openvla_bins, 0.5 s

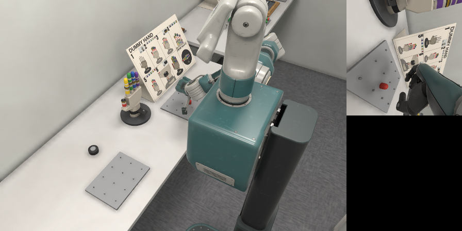R 77 -114 1463, 39 10 92, -83 -40 39, 17, tips 17 25 106, 17 70 108, 6 43 74, -10 41 66, -22 39 59. Base. Camera 1809, 0 -70 -71

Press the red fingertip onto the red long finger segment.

135 154 158 134 130 127 45 128 128 128 128 128 128 128 128 128 128 128 128 128 128 128 128 128 128
